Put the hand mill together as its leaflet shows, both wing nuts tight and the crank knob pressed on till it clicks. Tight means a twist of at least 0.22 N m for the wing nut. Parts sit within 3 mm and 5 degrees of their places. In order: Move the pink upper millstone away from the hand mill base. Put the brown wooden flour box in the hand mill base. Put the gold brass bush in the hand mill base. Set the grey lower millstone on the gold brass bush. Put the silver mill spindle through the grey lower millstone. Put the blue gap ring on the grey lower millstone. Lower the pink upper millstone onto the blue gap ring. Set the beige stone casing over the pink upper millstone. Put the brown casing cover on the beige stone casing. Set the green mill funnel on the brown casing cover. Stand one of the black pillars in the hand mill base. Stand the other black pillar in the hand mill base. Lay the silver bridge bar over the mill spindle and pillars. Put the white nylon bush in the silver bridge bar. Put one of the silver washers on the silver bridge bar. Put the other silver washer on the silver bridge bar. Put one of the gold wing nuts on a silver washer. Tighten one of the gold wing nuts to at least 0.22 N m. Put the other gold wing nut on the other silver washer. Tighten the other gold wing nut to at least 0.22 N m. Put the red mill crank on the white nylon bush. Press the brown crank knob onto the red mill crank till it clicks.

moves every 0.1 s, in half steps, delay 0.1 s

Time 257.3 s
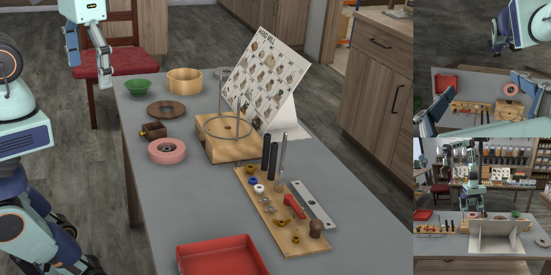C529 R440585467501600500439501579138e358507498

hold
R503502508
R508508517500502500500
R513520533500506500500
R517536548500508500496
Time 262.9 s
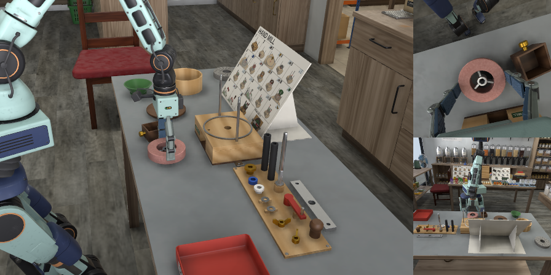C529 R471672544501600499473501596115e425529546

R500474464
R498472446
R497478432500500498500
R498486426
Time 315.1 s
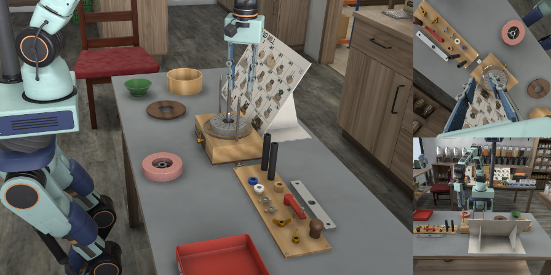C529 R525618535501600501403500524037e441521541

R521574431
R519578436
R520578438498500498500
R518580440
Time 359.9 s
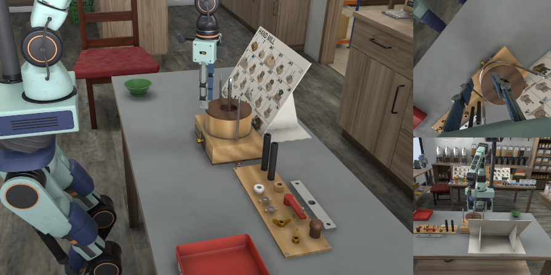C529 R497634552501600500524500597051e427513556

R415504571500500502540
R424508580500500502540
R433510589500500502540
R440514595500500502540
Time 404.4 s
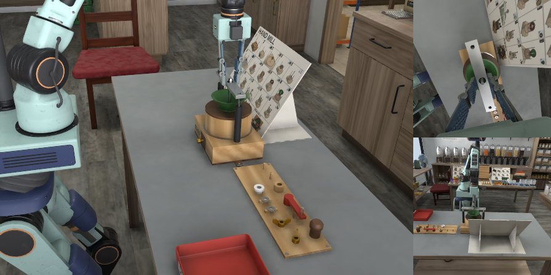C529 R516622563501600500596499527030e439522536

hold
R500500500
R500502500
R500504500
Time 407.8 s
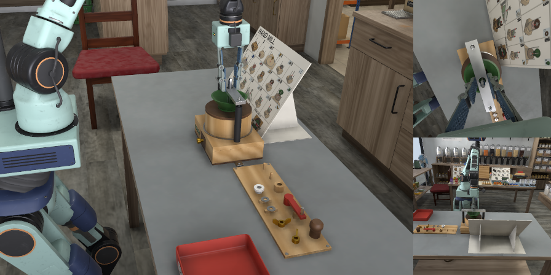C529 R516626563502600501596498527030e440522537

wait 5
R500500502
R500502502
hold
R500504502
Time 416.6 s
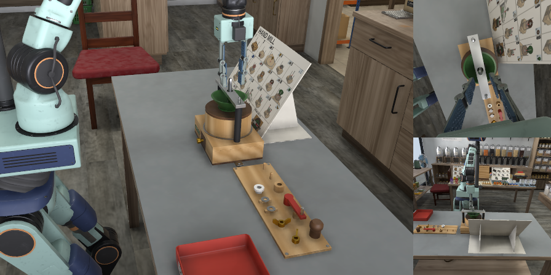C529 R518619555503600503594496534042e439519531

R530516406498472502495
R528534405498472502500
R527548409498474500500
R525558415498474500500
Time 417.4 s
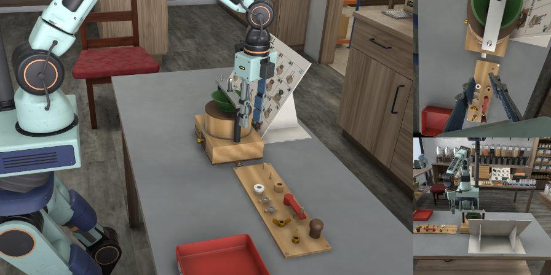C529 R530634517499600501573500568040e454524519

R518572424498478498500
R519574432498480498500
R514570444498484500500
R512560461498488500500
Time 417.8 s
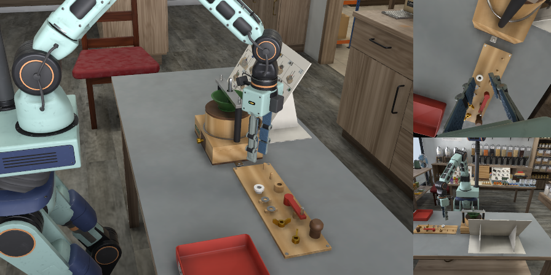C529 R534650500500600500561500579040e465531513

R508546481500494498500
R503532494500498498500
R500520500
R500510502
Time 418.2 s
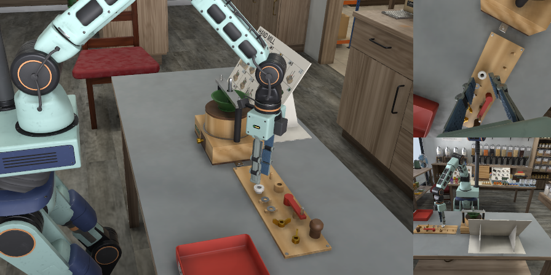C529 R536661495499600500556501583040e471537510

hold
R500500500
hold
hold
R500516500
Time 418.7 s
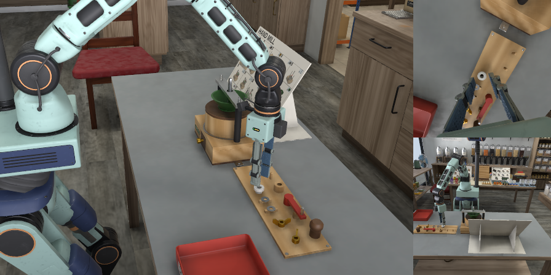C529 R536662495500600499556501583040e471538510

R500532500
R500536500
R502530500
R500518500
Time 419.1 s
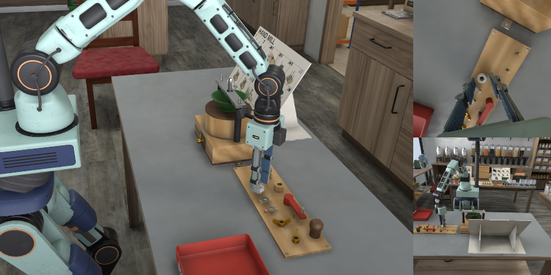C529 R536668495500600499556501583040e473541510

hold
hold
R500498500500500500460
hold
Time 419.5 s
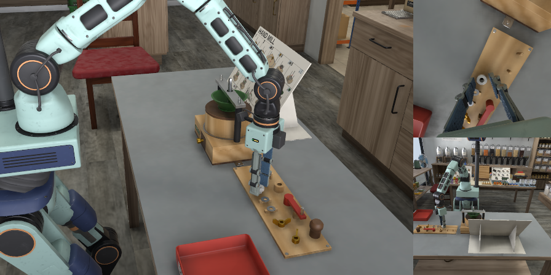C529 R536670495500600499556501583040e474542510

hold
hold
hold
hold
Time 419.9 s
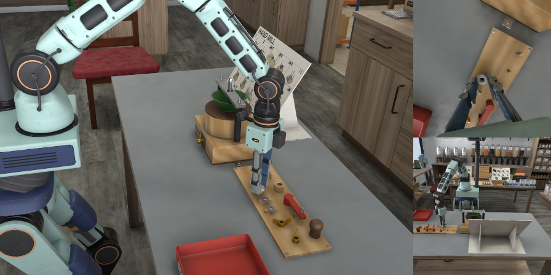C529 R536670495500600499556501583027e474542510

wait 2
R500480504500498500500
R499456514500496500500
R502436534500488500500
R504430554500482500500
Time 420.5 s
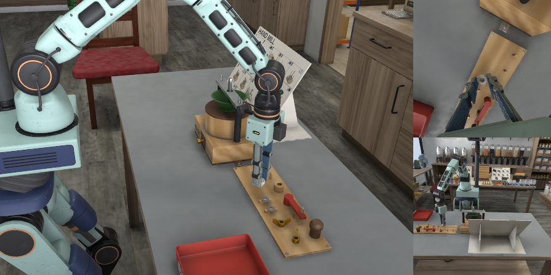C529 R536663497500600500554500584027e472539510

R505430570500476500500
R506430578500472502500
R507430584500470502500
R507432584500470500500
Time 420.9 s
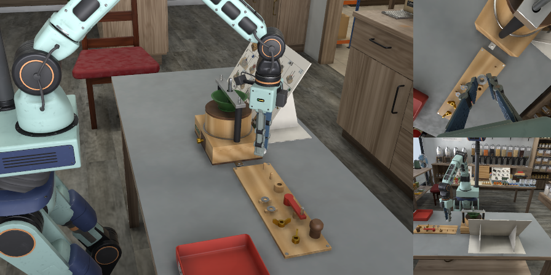C529 R537648512500600499537500593027e465532515

R505432588500470500500
R503432590500470500500
R497436589500470500500
R487436588500468500500
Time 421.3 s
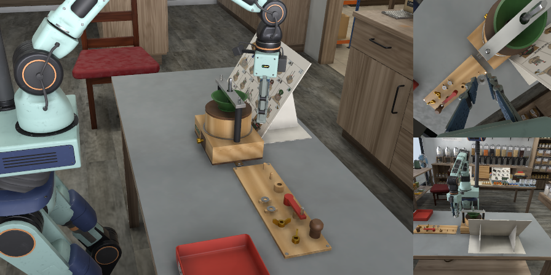C529 R539633531501600499515501599027e460529520

R473434585502468500500
R460432583502468502500
R448436580500468502500
R439446573500470500500
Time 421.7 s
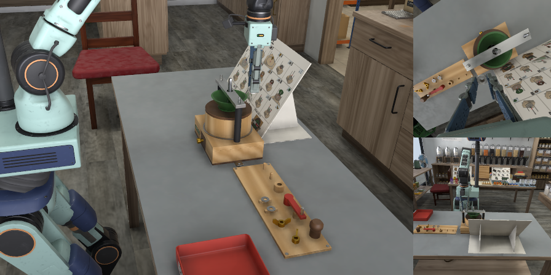C529 R532618549501600500491500600027e454525524

R436460557500476500500
R439476537500482502500
R458496519500488502500
R477510508500494502500
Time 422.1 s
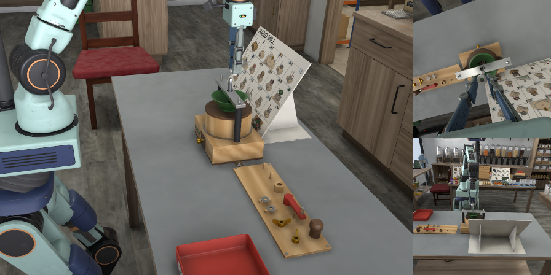C529 R519611560501600500474501597027e444519525

R490514503
R498510500
R502506500
hold
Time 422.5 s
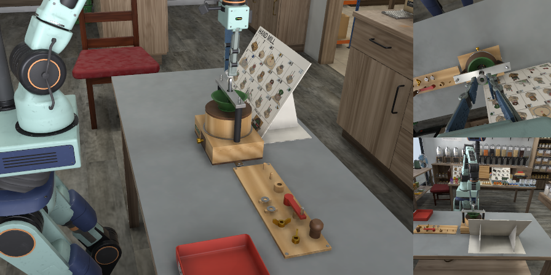C529 R517613561500600500473500596027e443518525

R500500500
hold
hold
hold
R502502500500500502500
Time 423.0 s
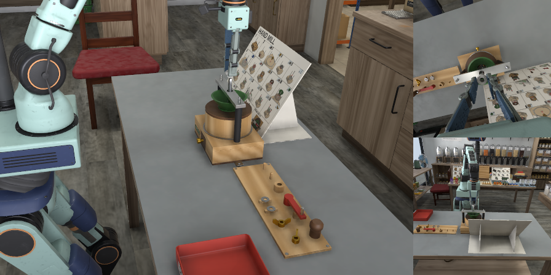C529 R517613561500600500473500596027e443518525

R502504500499500506500
R504506500497500506500
R502506500
R500504500
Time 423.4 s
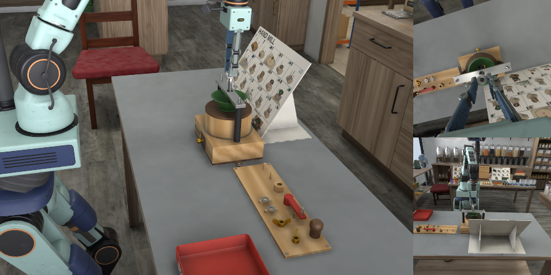C529 R518614561497600499473500596027e445520526

R500504500
R502504500
R502504500
R500504500
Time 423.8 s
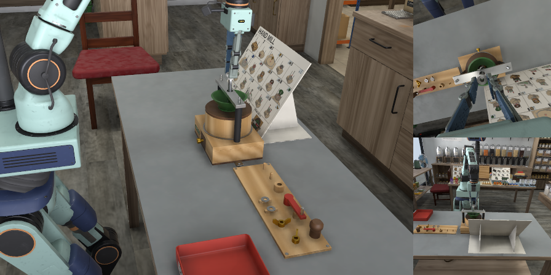C529 R518615561497600498473501596027e446520526

R500504500
R500506500
R500510500e499502508
R500512500
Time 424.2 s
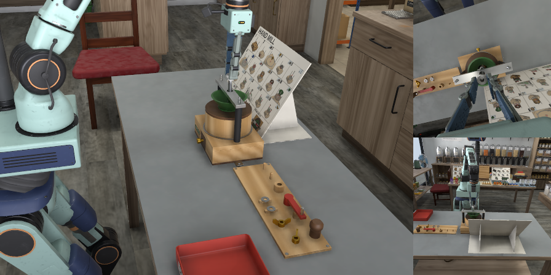C529 R518616561497600498473501596027e446521526

R500512500
R500510498
R500510500
R500510500
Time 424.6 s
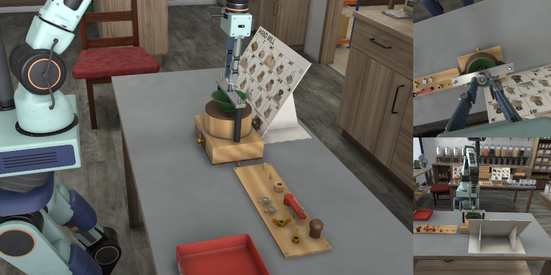C529 R518619561497600498473501596027e446521527

R500512500
R500512500
R500512500
R500512500
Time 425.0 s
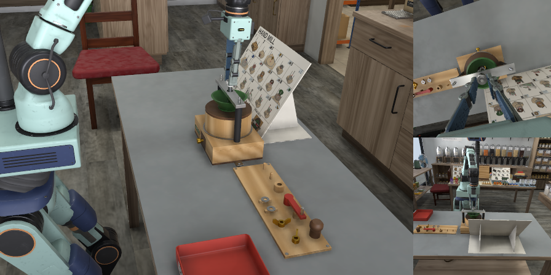C529 R518621561497600498473501596027e447522528

R500512500
R500510500
R500506500
R500504500
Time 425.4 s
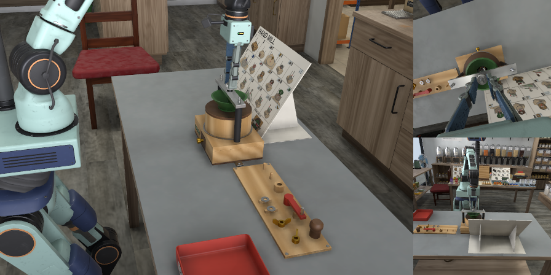C529 R518624561497600498473501596027e447522528

R500504500
R498506500
R500506500
R500504500
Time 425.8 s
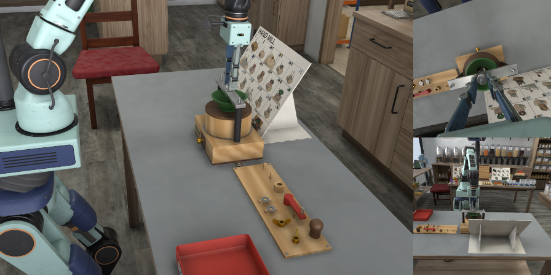C529 R518625561497600498473501596027e447522528

R500504500
R500504500
R500504502
R500504502
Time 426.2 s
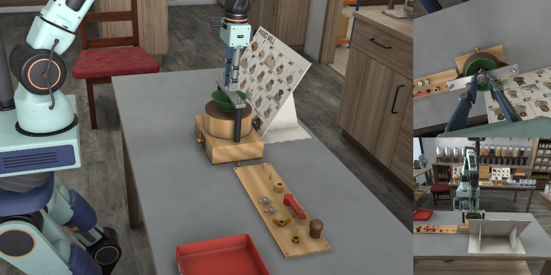C529 R518626561497600498473501596027e448523528

R500506500
R500506500
R500506500
hold
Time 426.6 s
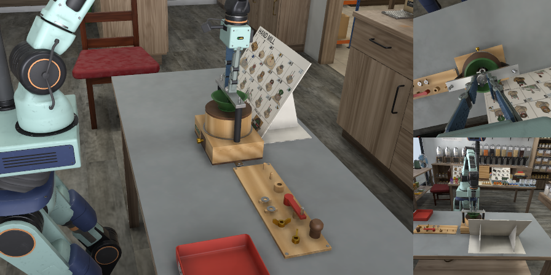C529 R518627561497600498473501596027e448523529

hold
R500502500500500500515
R500502500500500500511
hold
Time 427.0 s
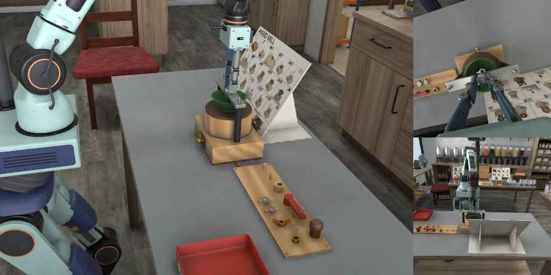C529 R518627561497600498473501596031e448523529

hold
R498498498
R489486493
R476472480
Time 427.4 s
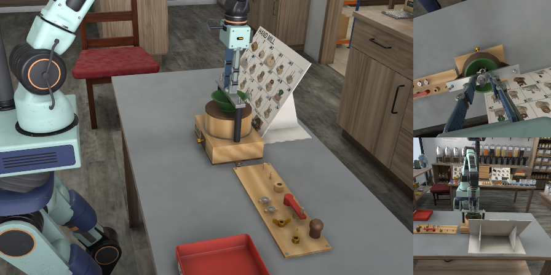C529 R518627561497600498473501596038e448523529

R456470460
R443476440500500500492
R441484420
R450496407
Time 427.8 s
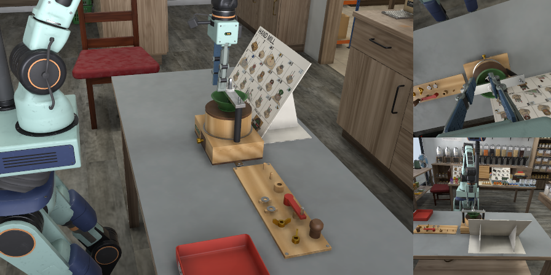C529 R508621551498600499473501596035e439516522

R471514398500500500500
R491528398
R514538400
R534542404500500500500
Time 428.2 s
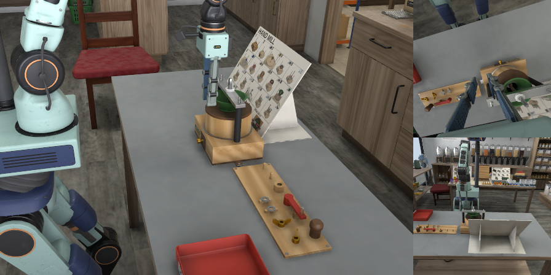C529 R502625529498600499473500596030e431510513

R549546410
R559550415
R566550423498500498500
R569550430
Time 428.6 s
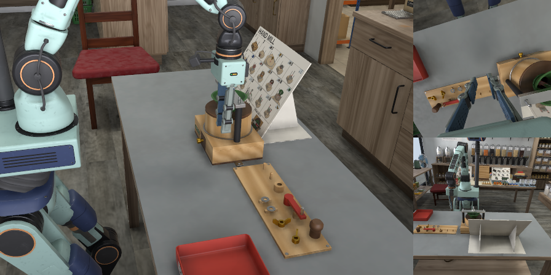C529 R514635510498600500472500596030e442514510

R572550436500500496500
R572552438
R570556440
R566560441
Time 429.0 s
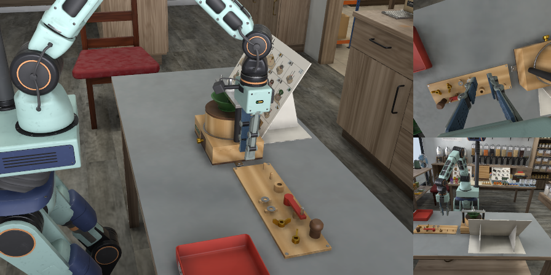C529 R529646495499600500472500596030e458524506

R552562444
R538558456
R524550475500500496500
R511540491
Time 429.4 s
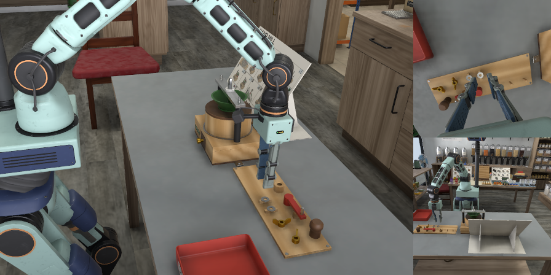C529 R539659484499600500472500596030e471536500

R504522498
R502508500
R500504500
hold
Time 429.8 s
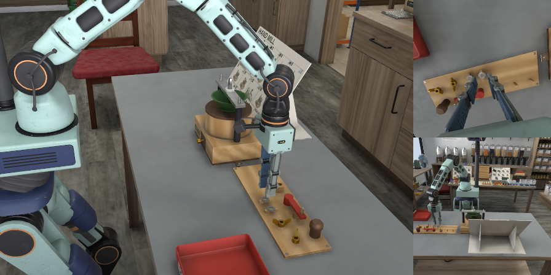C529 R540664484500600500472500596030e474540499

hold
R500502500
R500514500
R500526500
R500532500
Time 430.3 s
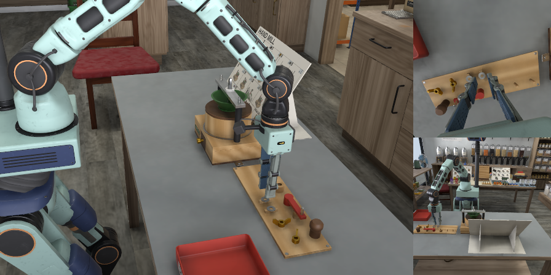C529 R540665484500600499472501596030e474541499

R500528500
R498520502
R500510502
hold
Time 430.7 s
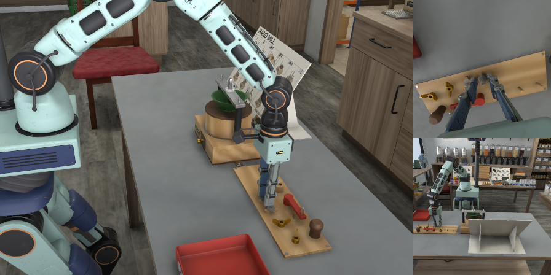C529 R540671484500600499472501596030e476544499

hold
R500500500500500500487
hold
hold
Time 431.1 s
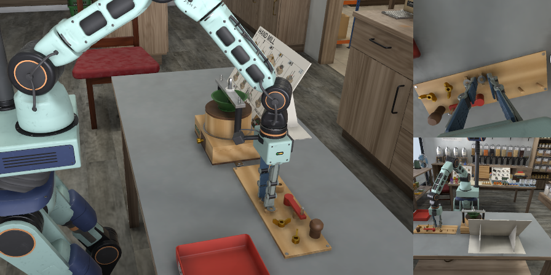C529 R540671484500600499472501596029e477544499

hold
hold
R500500500500500500494
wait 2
R499482506
R497462514
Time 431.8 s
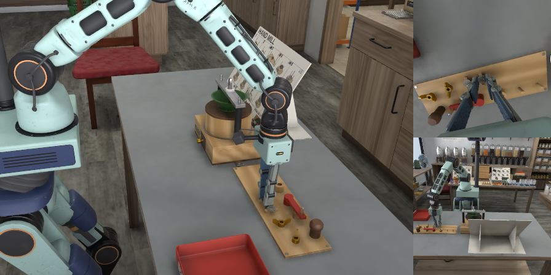C529 R540671484500600499472501596021e477544499

R496450535e477470527
R495446553e475470535
R501440568e472470539
R502436576e472474537
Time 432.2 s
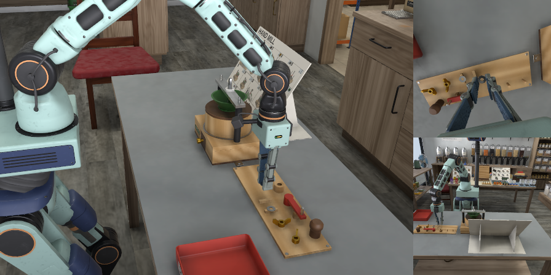C529 R539661491501600500472501596021e472538504

R501438584e472474539
R499442589e474478539
R497444591e474482537
R497446591e475486535
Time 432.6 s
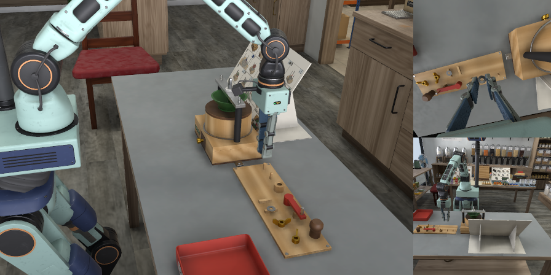C529 R539648509501600499472501596021e466532512

R497448587e477488533
R493450585e477490531
R489450588e477490529
R487450588e479492528
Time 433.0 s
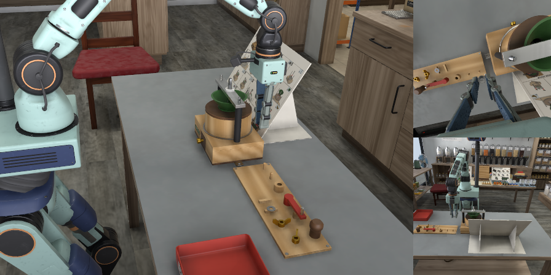C529 R538636528501600499472501596021e460529520

R485450588e479492530
R481450588
R475452591
R469456592
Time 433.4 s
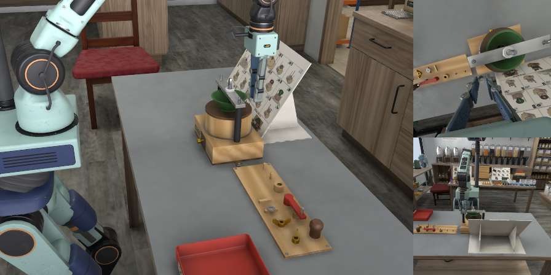C529 R535625547501600499473501596021e456528526

R463462588
R455466587
R446478582
R440488577
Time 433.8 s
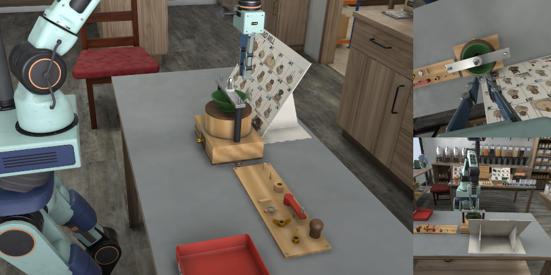C529 R526616569501600499473501596021e448526534

R440506561
R444520544
R464528524
R483530510
